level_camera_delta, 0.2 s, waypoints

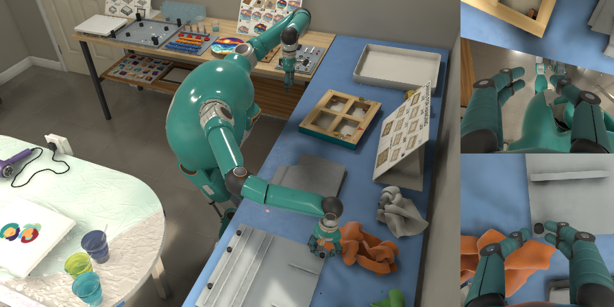R 245 1191 792, -1 100 0, -90 -1 43, 23, tips 0 -20 146, 12 19 146, -12 19 147. L 195 975 1520, 1 100 1, -25 1 -97, 40, tips 0 29 146, 12 -28 147, -12 -28 147. Base. Camera 2027, -4 67 74, 100 7 0

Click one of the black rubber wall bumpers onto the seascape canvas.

R500508500500500500501i500500500m500501500 L500500500500500500501t500500500i500500500m500500500
